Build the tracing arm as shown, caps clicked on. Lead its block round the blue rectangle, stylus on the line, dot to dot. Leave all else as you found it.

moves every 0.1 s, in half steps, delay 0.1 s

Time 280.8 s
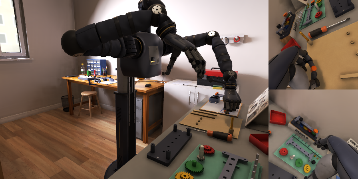C513 R542520394500600500580500441096t515488623i521606624m504606625r487607622l472604602e445495410 L626585464487599499522504598003t518467606i519443608m506455563r490458556l478458551e632482541

L505514504505452552500e522556537
L505518506502456550500e523568545
L505522506499460544500e521572551
L504530505497468533500e511564541
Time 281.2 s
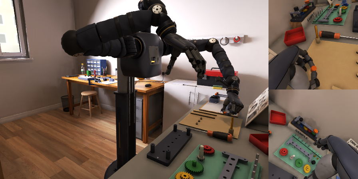C513 R543520394500600500580500441096t515488623i521606624m504606625r487607622l472604602e445495410 L625588465456589492490504599003t518467606i519443608m506455563r490458556l478458551e635491548

L500536503496478522500e505560524
L499534502496488512500e500544513
L499528502
L498514499
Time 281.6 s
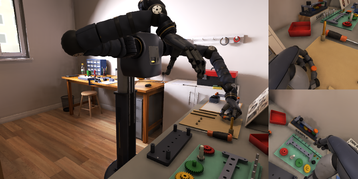C513 R543520394500600500580500441096t515488623i521606624m504606625r487607622l472604602e445495410 L625595465445581483476504597003t518467606i519443608m506455563r490458556l478458551e636504554

hold
L500500500
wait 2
L500502500
L500504500
L500506500
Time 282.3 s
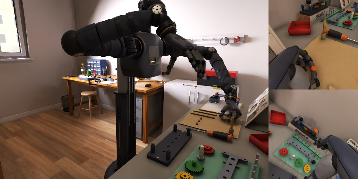C513 R543520394500600500580500441096t515488623i521606624m504606625r487607622l472604602e445495410 L625597465445582483476504597003t518467606i519443608m506455563r490458556l478458551e636506554

L500508500
hold
hold
Lt500498499i500504498r500499500
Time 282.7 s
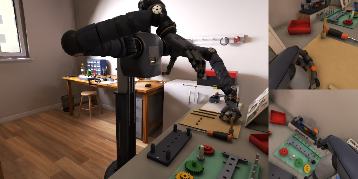C513 R543520394500600500580500441096t515488623i521606624m504606625r487607622l472604602e445495410 L625598465445582483476504597003t518467606i519442608m506455563r490458556l478458551e636507553

Lt500499499i500502499
L499500502t500501500i500499500r500501500
Lt500502500i500498500r500501500
Lt500504501i500497500
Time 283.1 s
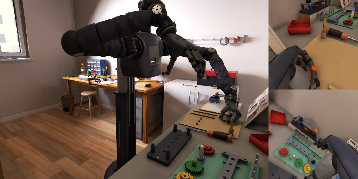C513 R543520394500600500580500441096t515488623i521606624m504606625r487607622l472604602e445495410 L625598465445582483476504597004t518467606i519442609m506455563r490457556l478458551e636507553

Lt500504501i500496500
Lt499509501i499491499m500501504r500501502l500501501
Lt499509501i499493499m500502507r500501506l501502505
Lt499509501m500502508r500501505l500502504
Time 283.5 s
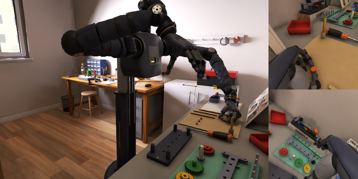C513 R543520394500600500580500441096t515488623i521606624m504606625r487607622l472604602e445495410 L625598465445582483476504597011t518472607i518437608m506455563r490459556l478458551e636507554

Lt498505499m500500506l501502504
Lm500499505r500500502l500501504
L499490502t498501499r500500502l501501504
L499476502t499500499m500500502l500500503
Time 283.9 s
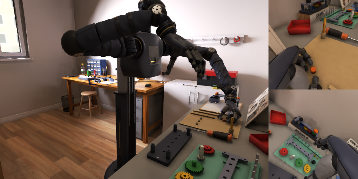C513 R542520394500600500580500441096t515488623i521606624m504606625r487607622l472604602e445495410 L625598465445582483476504597020t517479606i518432608m506457572r490460562l479461556e636507553

L500464500502500491500t500496500r500500502
L501458498506500479500t501495500r500500502
L500470497508500463500
L496494499513500447500r500500502
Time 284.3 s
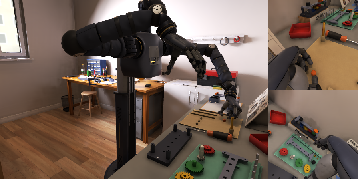C513 R543520394500600500580500441096t515488623i521606624m504606625r487607622l472604602e445495410 L625591465451586485476504597018t516477606i518432608m506457574r490460564l478461559e637498554

L494508501514500445500
L498510499512500451500
L502512501509500462500e480474454
L500512503506500472500e490496474
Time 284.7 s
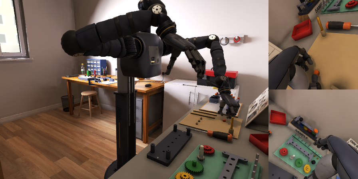C513 R542520394500600500580500441096t515488623i521606624m504606625r487607622l472604602e445495410 L626592465490599494477504597015t517474606i518432608m506457574r490460566l478461559e632484542

L500510503505500484500
L500504503502500494500
L500500500
hold
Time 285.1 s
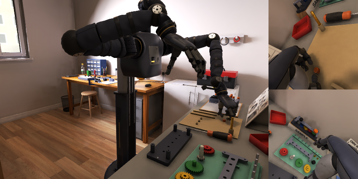C513 R543520394500600500580500441096t515488623i521606624m504606625r487607622l472604602e445494410 L627594466501600497477503597015t517474606i518432608m506457574r490460566l478461559e631484540

hold
hold
L500510500
L498518499
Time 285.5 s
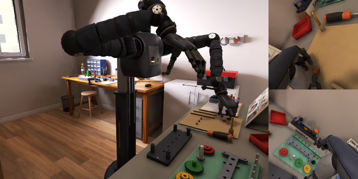C513 R542520394500600500580500441096t515488623i521606624m504606625r487607622l472604602e445494410 L626594466501600497477503597015t517474606i518432608m506457574r490460566l478461559e631485540

L498518499e509528512
L500514500e509526515
L502508501e504514505
Le500502500
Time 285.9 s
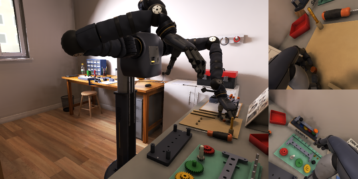C513 R543520394500600500580500441096t515488623i521606624m504606625r487607622l472604602e445495410 L626598466501600497477503597015t517474606i518432608m506457574r490460566l478461559e633489541

L500500500
hold
Lt500497500i500504500
Lt500496500i500505500
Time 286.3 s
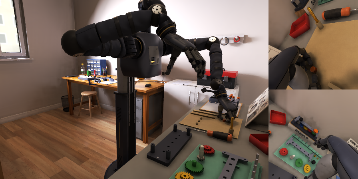C513 R542520394500600500580500441096t515488623i521606624m504606625r487607622l472604602e445495410 L626598465501600497477503597015t517474606i518432608m506457574r490460566l478461559e633489541

hold
Lt501497500i501505500
Li501505500
Lt500498500i500505500
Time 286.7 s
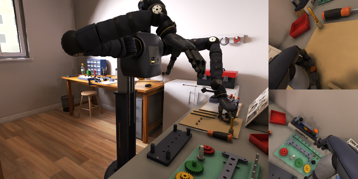C513 R543520394500600500580500441096t515488623i521606624m504606625r487607622l472604602e445495410 L626598465501600497477503597008t517470606i518438608m506457574r490460566l478461559e633489541

Lt500497500i500505500
Lt500497500i501505500
Lt500501500i500501499
Lt500498499i500503498m500500499r500500498l501500499
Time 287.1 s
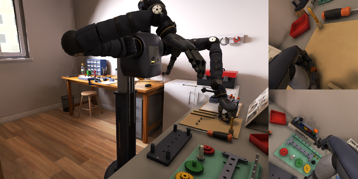C513 R543520394500600500580500441096t515488623i521606624m504606625r487607622l472604602e445495410 L626598465501600497477503597004t518469607i519442609m506457574r490460566l478461559e633489541

Lt500496498i500504497m500500497r500500497l501500497
Li501503498
Lt501496498i501505498m500500497r500500497
Lm500500497r500500497l501500498
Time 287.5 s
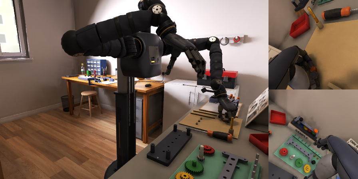C513 R543520394500600500580500441096t515488623i521606624m504606625r487607622l472604602e445495410 L626598465501600497477503597003t518467606i519442608m506457571r491460563l479461556e633489541

Lm500500497l501500498
L500498500m500500497r500500497l500500498
L500488500m500500497l500500498
L502476504m500500497r499500497l500500498
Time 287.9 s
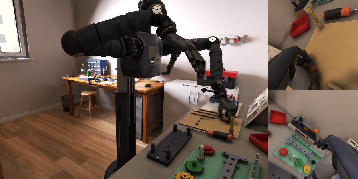C513 R543520394500600500580500441096t515488623i521606624m504606625r487607622l472604602e445495410 L626597465501600497477503597003t518467606i518442608m506457568r491460560l479461554e633489541

L512464517e508478529
L526454532m500500497r499499498l500499498e514470554
L547444554e516462578
L563444569e511454587
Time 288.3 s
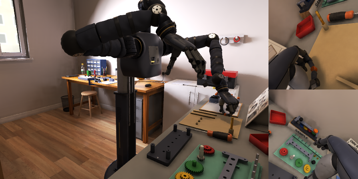C513 R542520394500600500580500441096t515488623i521606624m504606625r487607622l472604602e445495410 L630588470501600497477503597003t518467606i518442608m506456564r490460558l479460552e634484547

L562456568m500499499r500499499l500499499e506464578
L552470557e504482566
L548476552500500500500e503490565
L549478551i501506497m500499500r500498499l500499500e501496564
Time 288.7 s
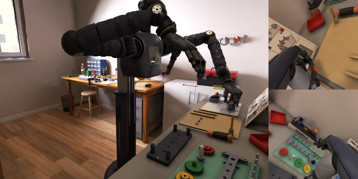C513 R543520394500600500580500441096t515488623i521606624m504606625r487607622l472604602e445495410 L645579486501600496477504597003t518467606i518442608m506456563r490459557l478459551e636477569

L548482552e499500560
L549486551e498506559
L547488551e498528572
L552492557e495560595
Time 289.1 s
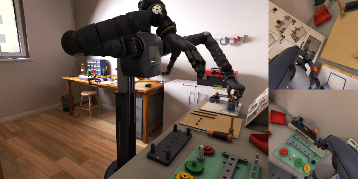C513 R542520394500600500580500441096t515488623i521606624m504606625r487607622l472604602e445495410 L654576496501600496477504597003t518467606i518442608m506455563r490457556l478458551e636477579

L557498567e489576600
L549508558e489562567
L531518539e492546537
L513522515e497532513
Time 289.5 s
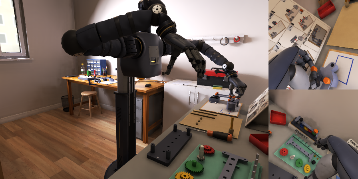C513 R543520394500600500581500441096t515488623i521606624m504606625r487607622l472604602e445495410 L665576509501600496477504597003t518467606i518442608m506455563r490457556l478458551e634491598

L506520502e499520504
L500510497e501512498
L500504500e500504500
Le500500500
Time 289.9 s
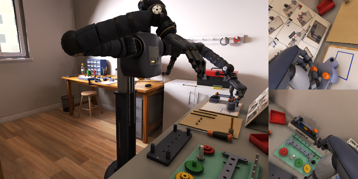C513 R543520394500600500580500441096t515488623i521606624m504606625r487607622l472604602e445495410 L666579510501600497477504597003t518467606i518442608m506455563r490457556l478458551e633496600

hold
hold
L497502500
L496506502499500502500
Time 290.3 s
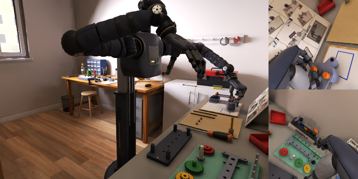C513 R543520394500600500580500441096t515488623i521606624m504606625r487607622l472604602e445495410 L666580510501600497477504597003t518467606i518442608m506455563r490457556l478458551e633496600

L498512503
L499514502t499497499
L500508500
hold
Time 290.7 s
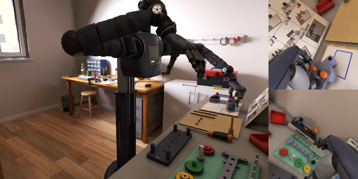C513 R543520394500600500580500441096t515488623i521606624m504606625r487607622l472604602e445495410 L665582510500600496477504597003t518467606i518442608m506455563r490457556l478458551e633497600

L500500500
hold
Lt500498499i501505498
Lt500499499i500502499
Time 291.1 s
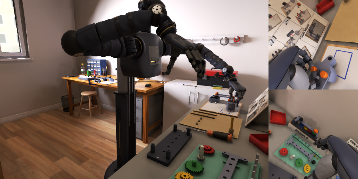C513 R543520394500600500580500441096t515488623i521606624m504606625r487607622l472604602e445495410 L665582510500600496477504597004t517467606i518442608m506455563r490457556l478458551e633497600

Lt500501500i500499500
Lt500502500i500498500
Lt500504501i500497499
Lt500505501i500496500
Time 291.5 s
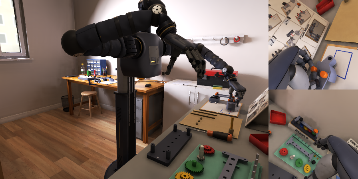C513 R543520394500600500580500441096t515488623i521606624m504606625r487607622l472604602e445495410 L665582510500600496477504597006t517468607i518440608m506455563r490457556l478458551e633497600

Lt500507501i499492500m500501505r500500503l500500502
Lt500504500m500502507r500501504l501502505
Lt500502499m500502507r500502507l500501503
Lm500500506r500501504l501502505
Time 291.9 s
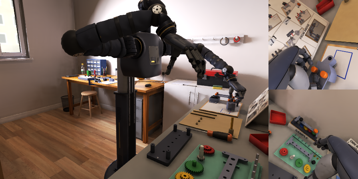C513 R543520394500600500580500441096t515488623i521606624m504606625r487607622l472604602e445495410 L665582510500600496477504597015t518475607i517432608m506457569r490458560l478460555e633497600

Lm500500505r500500503l500501504
Lr500500502
L498498499r500500502
L498486499l501500501
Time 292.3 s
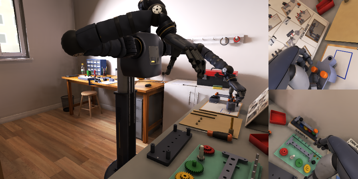C513 R543520394500600500580500441096t515488623i521606624m504606625r487607622l472604602e445495410 L665582510500600496477504597015t518475606i517432608m506457574r490459564l478461559e633497600

L498476496r500501501l501500501
L502480481r500501501
L504492468501500498500e511488466
L502506474r500501501
